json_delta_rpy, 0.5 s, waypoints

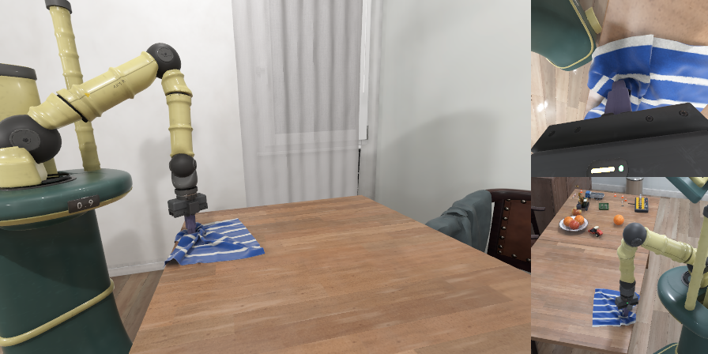R 221 297 14, 0 0 -100, 21 98 0, 0. Camera 847 -144 339, -57 80 -21, 82 57 -5

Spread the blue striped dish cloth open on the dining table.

{"arm": {"position": {"x": 12.4, "y": 12.0, "z": -0.4}, "rotation": {"roll": 0.2, "pitch": 0.1, "yaw": -7.1}}}
